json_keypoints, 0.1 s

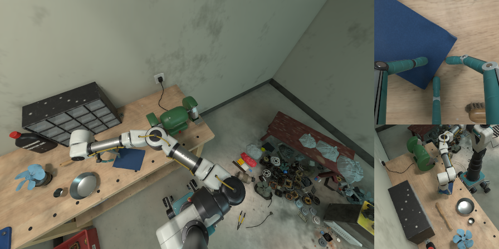R 577 247 906, -6 -8 -99, 62 78 -10, 40, tips 0 -26 200, 23 13 199, -23 13 199. Camera 118 -34 1787, 42 -25 -87, -52 -85 0
{"arm": {"points": [584.8, 257.1, 1025.7, 558.6, 223.9, 909.5, 595.6, 270.4, 903.2], "thumb": [0.0, -26.0, 199.7], "index": [23.2, 13.1, 199.5], "middle": [-22.8, 13.0, 199.1]}}

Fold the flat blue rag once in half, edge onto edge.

{"arm": {"points": [584.8, 256.9, 1009.6, 558.4, 223.7, 893.4, 595.7, 270.4, 887.1], "thumb": [0.0, -25.9, 199.8], "index": [23.4, 13.6, 199.5], "middle": [-22.9, 13.0, 199.1]}}
